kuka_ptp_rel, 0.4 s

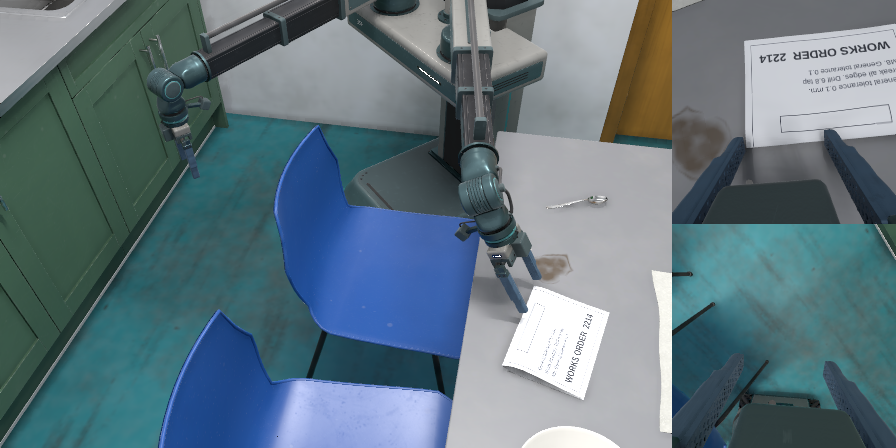R joints -15 179 210 0 -90 15, 814 32 741, 0 0 -100, 0 -100 0, 80. L joints 54 130 155 -27 -79 70, 389 826 771, -26 41 -87, 85 53 0, 80. Torso joints 491. Camera 1038 1354 1756, -30 -64 -71, -87 49 -7

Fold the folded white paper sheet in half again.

L: PTP_REL {A1 -1.47, A2 6.4, A3 6.2, A4 -3.07, A5 0.21, A6 1.89}
